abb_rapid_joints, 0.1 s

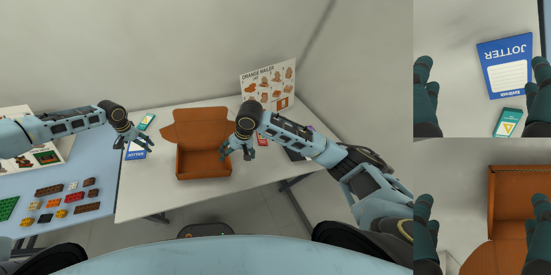R joints 48 43 -59 117 63 -103 -27, 402 -148 151, 0 -1 -100, -1 100 -1, 112, tips 19 -66 132, 19 66 131, -19 66 131, -19 -66 131. L joints 90 52 -114 86 92 -66 -66, 508 302 96, -1 0 -100, 18 98 -1, 112, tips 19 66 131, 19 -66 131, -19 -66 131, -19 66 131. Torso joints 763. Base. Head -4 54. Camera 127 -4 653, 59 -4 -81, -7 -100 0
T_ROB_R: MoveAbsJ [48.4,42.6,-59.1,117.5,63.1,-103.3,-27.3], vmax, fine, tool0;
T_ROB_R: g_MoveTo 111.7;
T_ROB_R: Set_thumb [18.6,-65.8,131.6];
T_ROB_R: Set_index [18.6,66.4,131.3];
T_ROB_R: Set_middle [-18.6,65.8,131.3];
T_ROB_R: Set_ring [-18.6,-66.4,130.6];
T_ROB_L: MoveAbsJ [90.4,51.5,-114.4,86.1,92.5,-66.2,-66.4], vmax, fine, tool0;
T_ROB_L: g_MoveTo 111.7;
T_ROB_L: Set_thumb [18.9,66.0,131.1];
T_ROB_L: Set_index [18.6,-66.1,130.9];
T_ROB_L: Set_middle [-18.6,-65.9,131.0];
T_ROB_L: Set_ring [-18.6,66.2,130.9];
Set_torso [762.6];
Set_base [0.0,0.0,0.0];
Set_head [-4.0,53.7];

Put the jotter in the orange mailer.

T_ROB_R: MoveAbsJ [48.2,42.6,-59.2,117.3,63.0,-103.1,-27.4], vmax, fine, tool0;
T_ROB_R: g_MoveTo 111.5;
T_ROB_R: Set_index [18.6,65.9,130.6];
T_ROB_R: Set_middle [-18.6,65.7,131.4];
T_ROB_R: Set_ring [-18.6,-66.3,130.7];
T_ROB_L: MoveAbsJ [84.3,44.6,-112.4,66.0,97.2,-64.3,-68.2], vmax, fine, tool0;
T_ROB_L: Set_thumb [18.8,65.3,131.0];
T_ROB_L: Set_index [18.6,-65.8,130.7];
T_ROB_L: Set_middle [-18.6,-65.8,131.1];
T_ROB_L: Set_ring [-18.6,66.1,130.9];
Set_torso [763.8];
Set_base [0.0,-0.1,0.0];
